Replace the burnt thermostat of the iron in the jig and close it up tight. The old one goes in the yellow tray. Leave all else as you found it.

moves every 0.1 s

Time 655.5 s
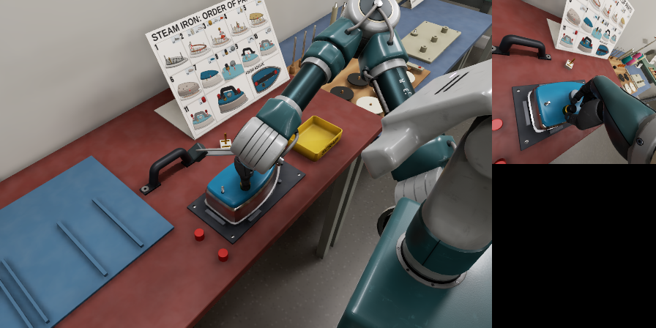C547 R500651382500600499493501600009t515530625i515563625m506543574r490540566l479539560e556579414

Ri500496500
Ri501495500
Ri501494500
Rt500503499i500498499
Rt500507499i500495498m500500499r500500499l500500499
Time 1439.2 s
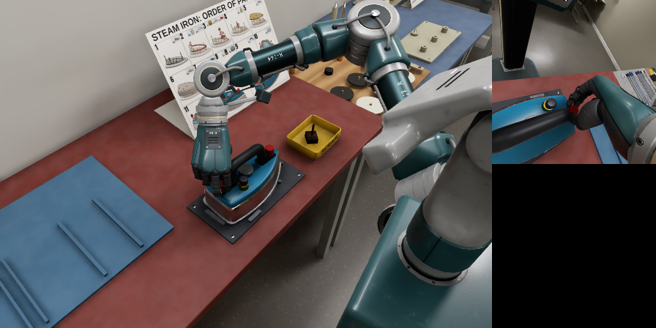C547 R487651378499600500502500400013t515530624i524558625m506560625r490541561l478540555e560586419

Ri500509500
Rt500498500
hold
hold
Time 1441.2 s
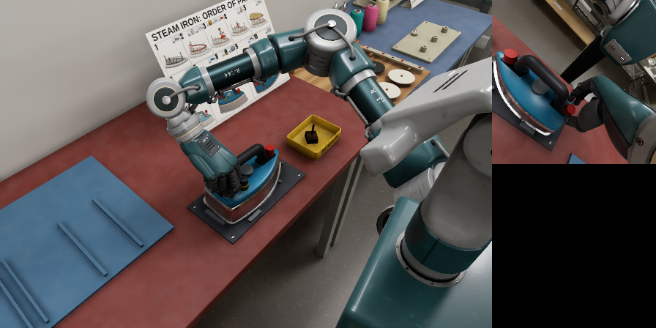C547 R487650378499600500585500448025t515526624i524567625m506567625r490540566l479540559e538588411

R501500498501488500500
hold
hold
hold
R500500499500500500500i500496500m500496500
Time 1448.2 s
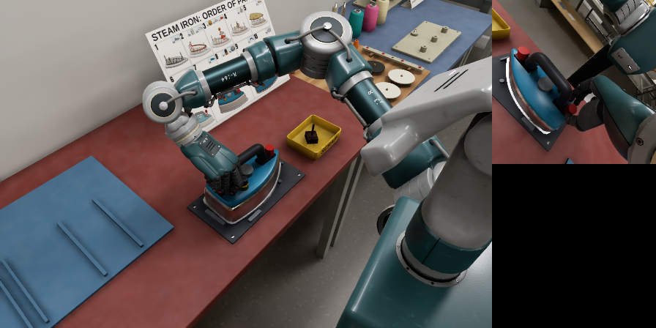C547 R487651379500600500591500458022t515528625i524565625m506565626r490540566l479539559e537588411

Rt500503500m500495500
Rt500500499i500495500m500495500
Ri500495500m500495500
Ri500495500m500495500
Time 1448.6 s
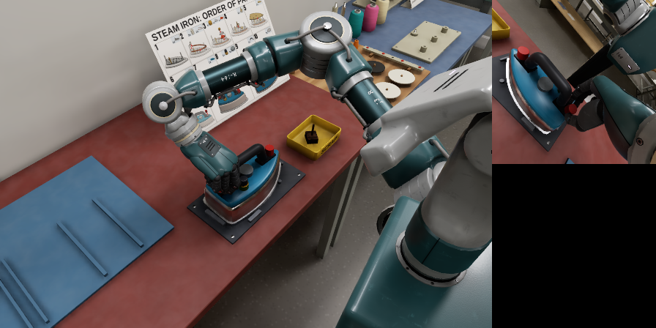C547 R487651379500600500591500458016t515528624i524559625m506558626r490540566l479539560e537588411

Ri500495500m500494500
Ri500495500m500494500
R500500498500502500500t500500501i500494500m500497500
R500500499500508500500t500501500i499499499m500498498
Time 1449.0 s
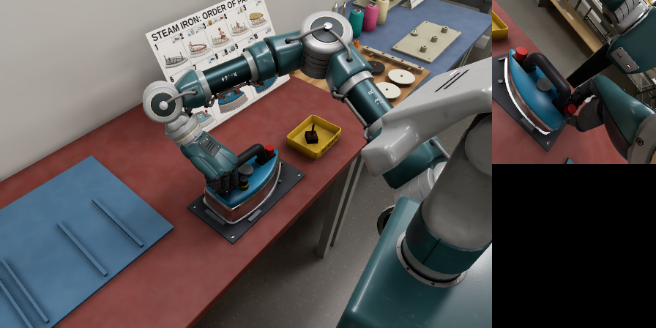C547 R487651378500600500589500455011t515528624i524554626m506554626r490540566l478539560e537588411

R500500499500515500500t500507499i499497499m500496498r500500498l500500499
R500500499500518500500i499498499r500500497l501500497
R500500499500519500500t501507499i499497499m500495498r500500497
R500500498500519500500t502506499i499498499r500500497l501500497
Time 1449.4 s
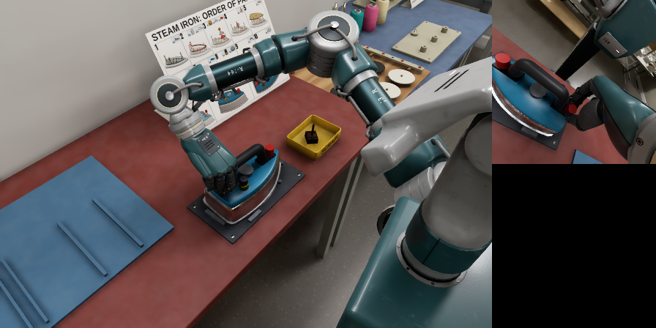C547 R487651378500600500574500433009t514530624i523553625m507555626r490540563l479539557e541589413

R500500498501519500500t502507498m499494497r500500497
R500499498501518500500r500500497l500500498e512497505
R500499499500518501500r500500497l500500498
R500499499500519501500t502505499m500495498r500501498l500501498
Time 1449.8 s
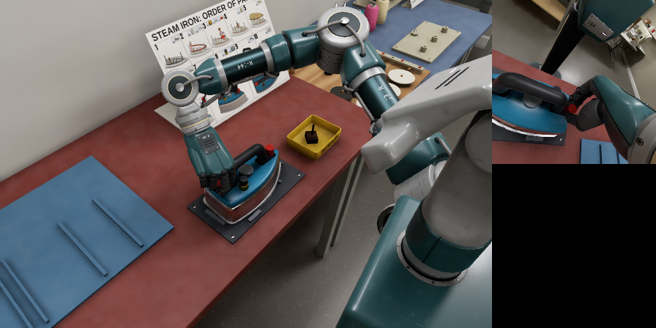C547 R487651378500600500553500415009t514530624i523553625m506555626r490540559l479539554e546588416

R500499499500519500500
R500499499500518500500r499502499l500501499
R500499499500518500500t502507499m500494497l500501499
R500500499500518500500t501507498r499501499
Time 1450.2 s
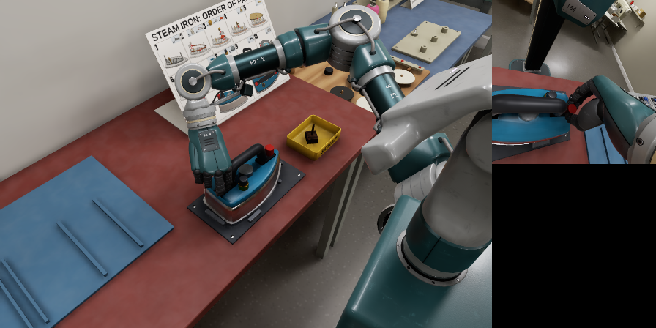C547 R486651378500600500528500404009t515530624i523553625m506555626r490542558l479541553e552588418

R500500499500519500500t502508498i499497499r500501498l500501499
R501499499500519500500e517496502
R501499499500517500500
R501499499501510500500l500500499
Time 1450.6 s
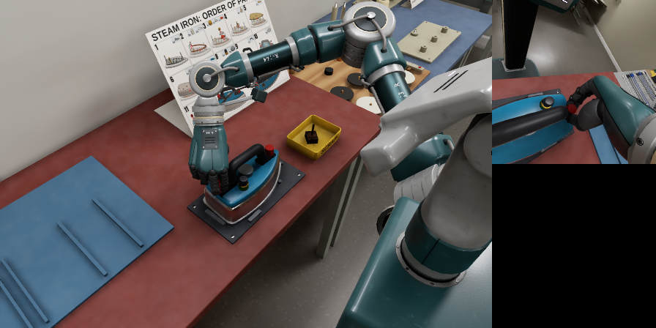C547 R486651378500600500502500400009t514530624i523553625m507555626r490543557l478542552e559587419

hold
hold
Rt501505499i500498499m499495498
Rt500501500i500499500m500499500
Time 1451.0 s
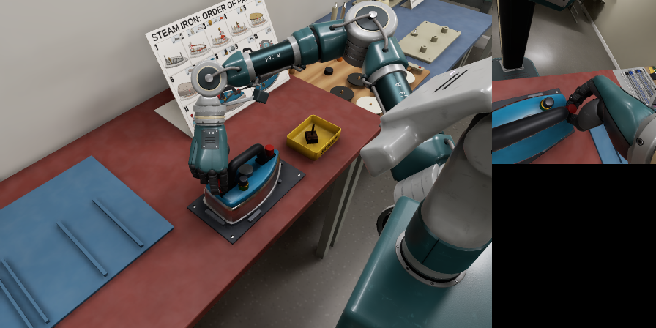C547 R486651378500600500501500400010t514530624i523553625m506555626r490543556l478542551e560587419

Rt500499500i500501500m500501500
Rt500499500i500502500m500502500
Rt501498500i500502500m500502500
Rt501497500i500503500m500503500
Rt501494500i500508500m500508499r500499502l500500501
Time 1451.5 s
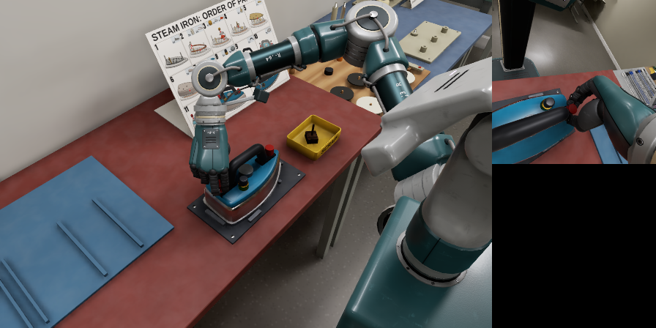C547 R487651378500600500501500400015t515527624i523556625m506558627r490543556l478542551e560587419

Rt500496500i500510500m500510499l501497503
Rt500499500i500508500r500498506l501498505
Rt500503500m500503500r500499504l500499503
R500500499500498500500l500500502
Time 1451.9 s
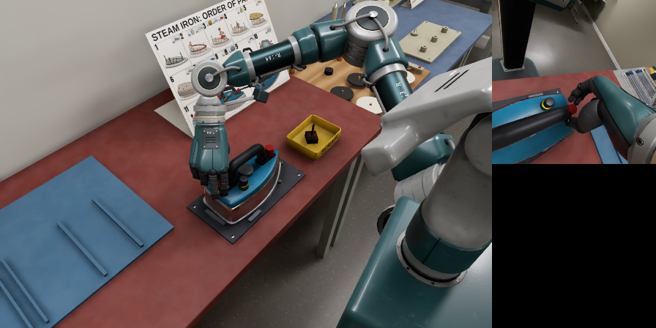C547 R486651378500600500501500400027t515524624i523566625m506567626r490541562l478539555e560587419

R500500499500491500500r500500502l500500502
R500500498500485500500
R501500498500483500500r500500502
R501500499500482500500r500500502l501500502
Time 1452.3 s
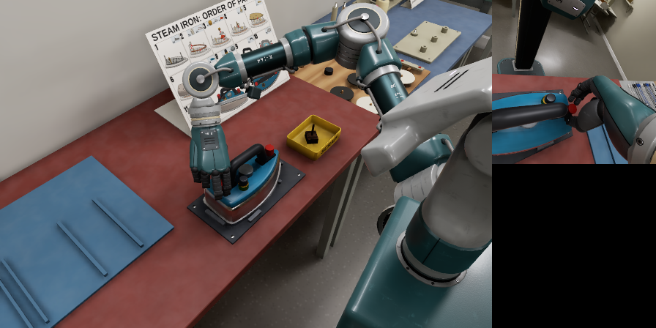C547 R486651378500600500520500402025t515526624i523566625m506567626r490541564l478539557e555588418

R501500499500482500500r500500502
R501500498500482500500r500500502
R501499498500482500500l500500501
R500500498501482500500
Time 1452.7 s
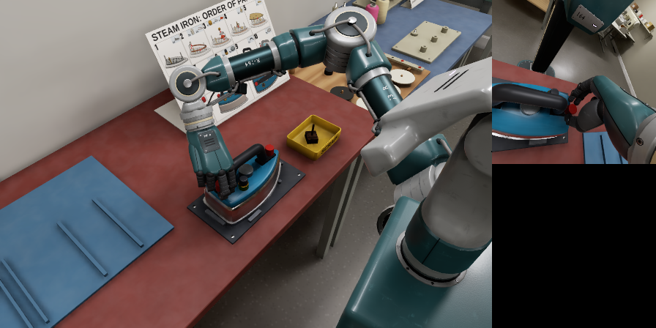C547 R487651378500600500546500411026t515526624i523566625m506567626r490541566l479539559e549589417

R500500499501482500500
R500499499500482500500t500501500
R501499499500482500500
R500499499500482500500e487498494
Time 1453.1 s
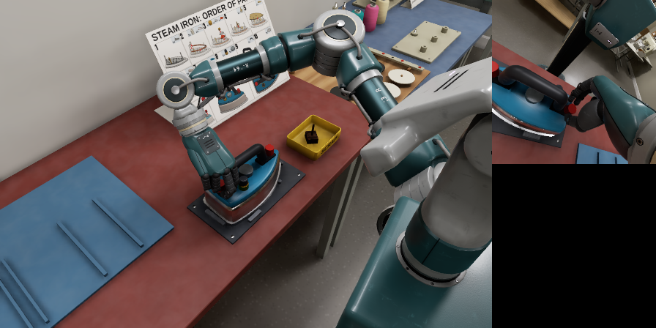C547 R487651378499600500568500427025t515527624i523566625m506567626r490541566l479539559e543589414

R500500499501483500500
R500500499501483500500
R501500499500482500500
R501499499500483500500
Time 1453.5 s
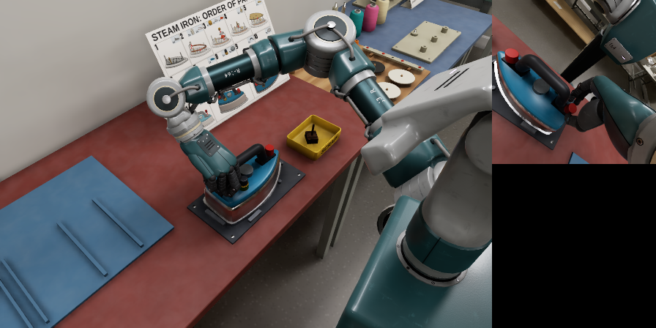C547 R487651378499600500585500448025t515527624i523566625m506567626r490541566l479539559e539589412

hold
R500500498500497500500
hold
hold
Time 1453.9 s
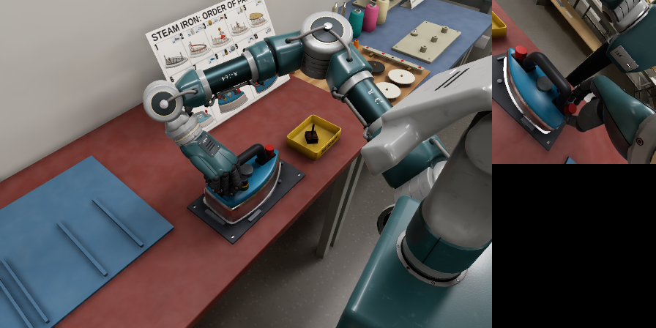C547 R487651378499600499589500455025t515527624i523566625m506567626r490541566l479539559e537589411

Rt500503500i500497500m500496500
Rt500505500i500495500m500494500
Rm500494500
Rt500499500i500495500m500494500
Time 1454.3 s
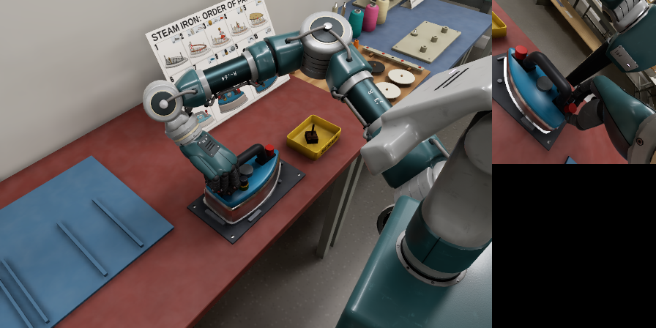C547 R487651378499600499589500455017t515529625i523562625m506561626r490541566l479539559e537589411

Ri500495500m500494500
Ri500495500m500494500
R501499499501502500500t500502499i500499499m500499499
R500499499501509500500t500508498i500499499m500498498r500500499l500500499
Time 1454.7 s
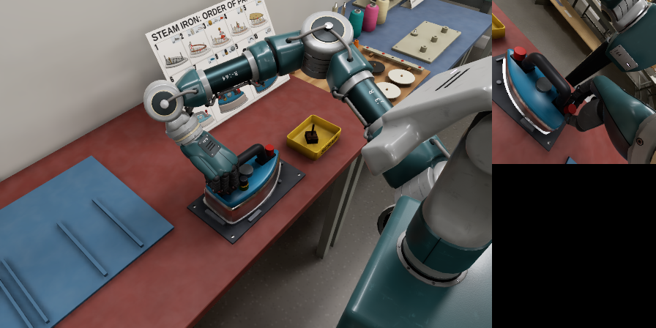C547 R487651378499600500588501453015t515528624i524558625m506558626r490541566l479539559e538589411

R500500499500515500500t501512497i499497498m500496497r500500497l500500497
R501499499500518500500t501510498l501500497
R501499498500519500500r500500497
R500499498500519500500r500500497l501501498
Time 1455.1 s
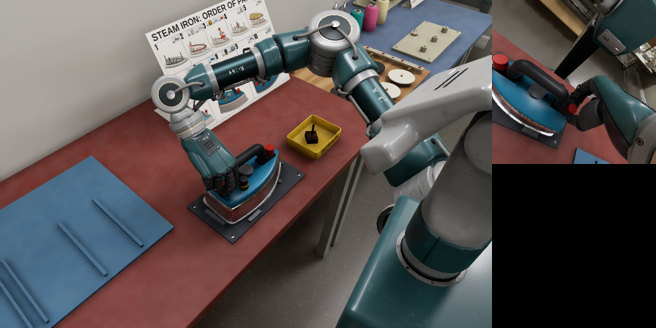C547 R487651378500600500572500431013t514529624i523558625m507557625r490541563l479539556e541589414

R500499498500518500500t503509498l500500498e511498504
R501499498500518500500t503507499i500498500r500500497l500500498
R501499498500518500500l500500498
R501499498500519500500t503509498i499497500r500501497l500501498
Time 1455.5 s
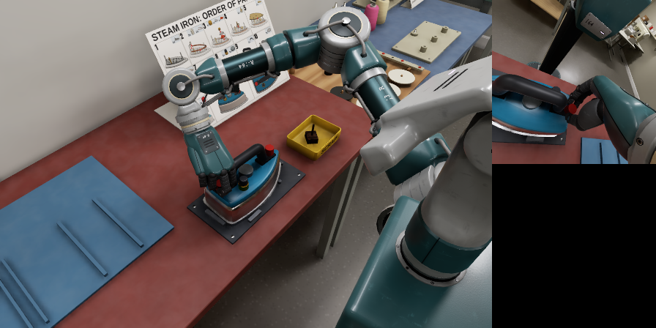C547 R487651378500600501551500414014t514529625i524558625m507557625r490541559l479540553e547588416

R500499499500519500500i499497499l500501498
R500499499500518500500r500501498
R501499499500518500500r500501498l500501499
R501499499500518501500
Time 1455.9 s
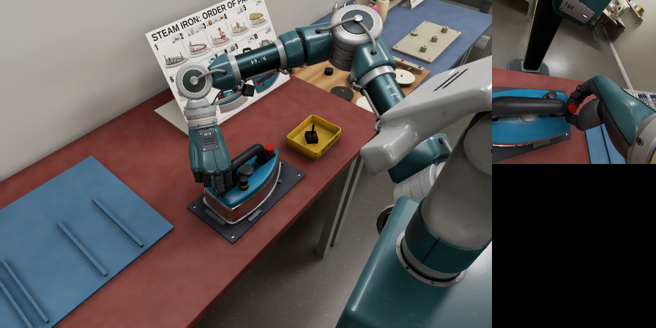C547 R486651378500600501525500403013t515530624i523558625m507557625r490542557l479541552e553588418

R501499498500519501500
R501499498500519500500
R501499498500517500500e514496502
R501499498500510500500
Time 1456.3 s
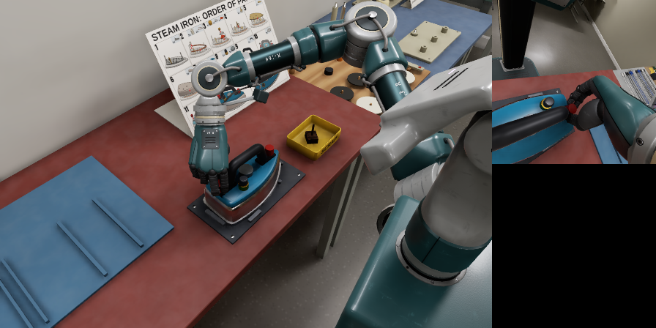C547 R486651378500600501499501400013t514529624i523558625m507557625r490542556l479541551e560587419

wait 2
Rt502507498i500498499m500497499r500501499
Rt501502500i500499500m500499500r500501500
Rt500499500i500501500m500501500r500499500
Rt500499500i500502500m500501500r500499500
Rt500498500i500502500m500502500
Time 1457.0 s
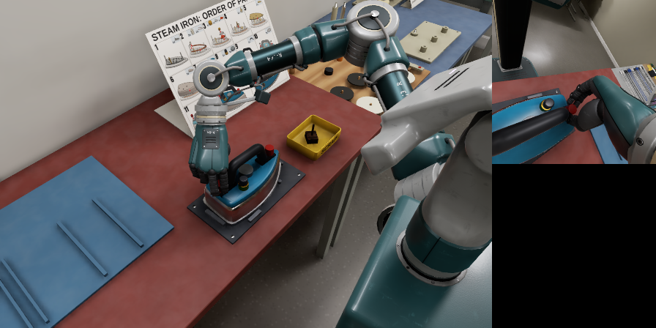C547 R486651378500600500498500400017t514527625i524560625m507559625r491542556l479541551e560587419

Rt501498500i500503500m500503500
Rt501496500i500506500m500508500r500500502l500499501
Rt501498500r500500504
Rt501500500i500504500r500499505l501498505
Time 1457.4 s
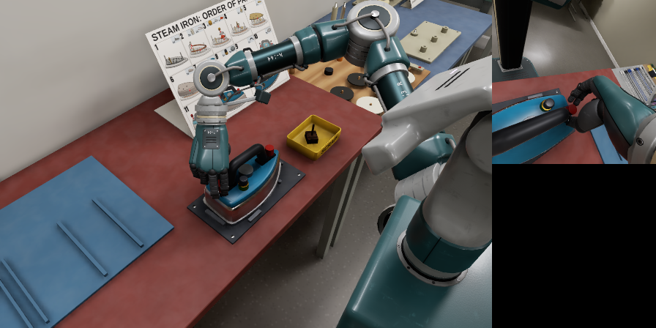C547 R487651378500600500499500400027t515524625i524565625m507566625r491542559l478540553e560587419

Rt500502500r499499506l501498505
R500500499500498500500t500502500r499499505l500499505
R500500499500491500500l500500503
R500500499500485500500r500500502l500500502
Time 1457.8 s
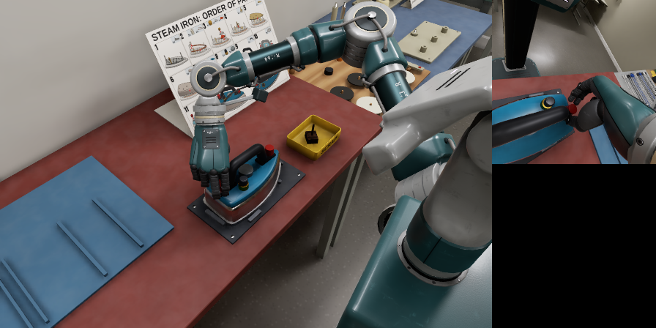C547 R486651378500600500507500400026t515526625i524566625m507567626r490540565l479539559e559587419

R500500499500482500500
R501500499500481500500
R501500498500481500500
R500499499501482500500
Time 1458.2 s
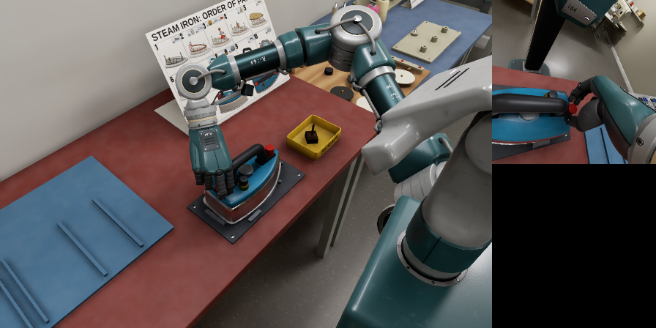C547 R487651378500600500535500406025t515526625i524566625m507567626r490540566l479539559e552589418

R501499499501482500500
R501500499500482500500
R501500499500482500500
R500499499500482500500
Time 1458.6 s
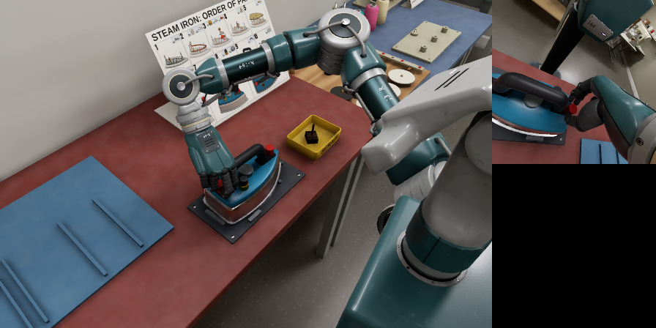C547 R487651379499600500559500419025t515526625i524566625m507567626r490540566l479539559e547589416

R500499498500481500500e485498493
R500500498501481499500
R500500499501482500500
R501500499500482500500
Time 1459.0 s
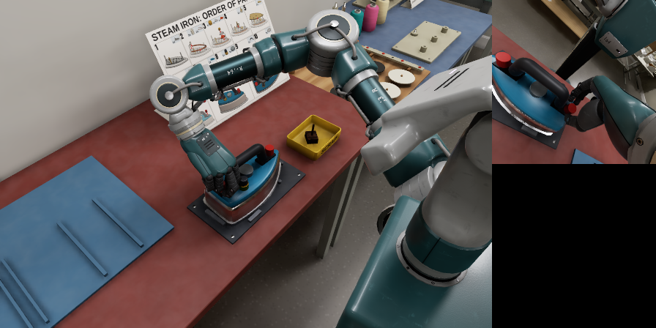C547 R487651378499600500579500439025t515526625i524566625m507567626r490540566l479539559e541589413

R501500499500482500500
R500500498500483500500
R500499498501490500500
hold
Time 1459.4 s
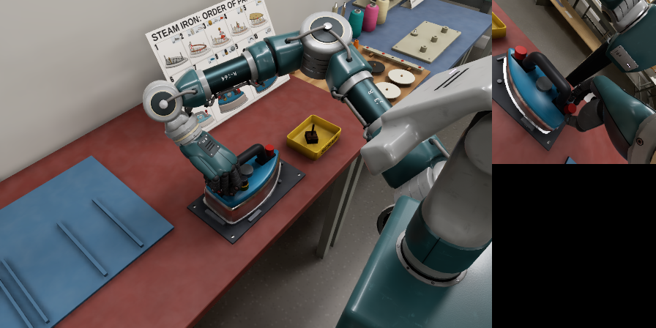C547 R487651378499600500589500455025t515526625i524566625m507567626r490540566l479539559e537589411

hold
R501500499t500502500m500499500
Rt500506500i500496501m500494500
hold
Rt500501500i500495500m500494500
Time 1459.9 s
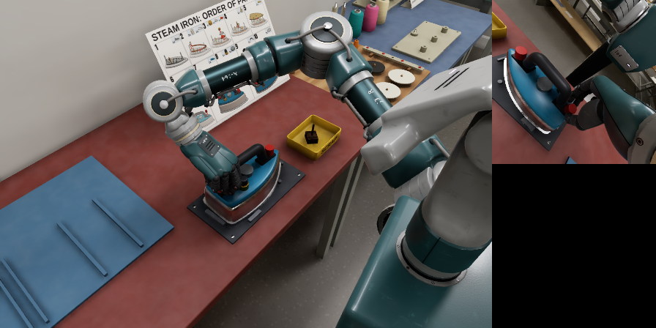C547 R487651378499600500589501455020t515528625i524564626m507562626r490540566l479539559e537589411

Ri500493499m500494499
Rt500500499i500493499m500494499
Ri500494500m500494500
R500500499500505500500t500504499i499500500m499499500
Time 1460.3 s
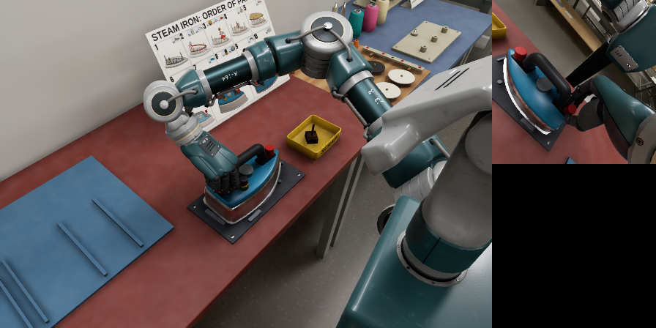C547 R487651378500600500589500455015t515527625i524557626m507557626r490540566l479539559e537589411

R500500499500512500500t501510498i499499499m499498498r500500499
R500500499500517500500t501513497i499497498m499497497r500500497l501500497
R500499499500519500500m500496498
R500499499500519500500t502510498m500495498r500500497
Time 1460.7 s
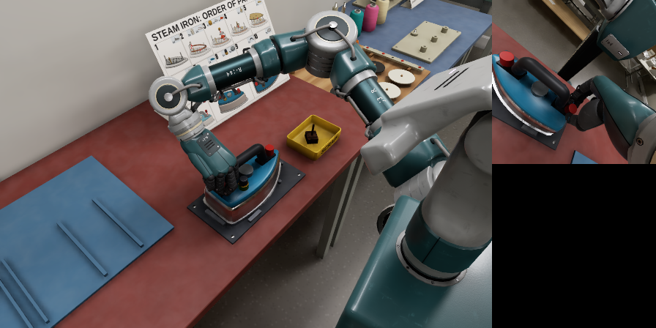C547 R487651379500600500577500436014t514529624i524557625m506558625r490540563l479539557e541589413

R500499499500518500500r500500497l500500497
R500499499500518500500e512498504
R501499498500518500500r500500497l500501498
R501499499500519501500r500501497l500501498
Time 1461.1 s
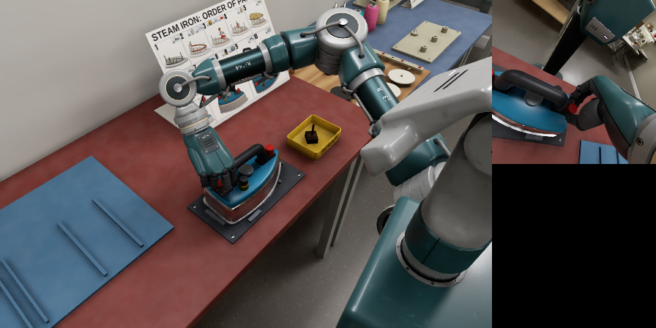C547 R487651378500600500557500418014t514529624i524557625m506558625r490540560l479539554e546589415

R500499499500519501500
R501499499500518500500
R501499499500518500500t503509498r500501498l500501499
R500500499500518500500
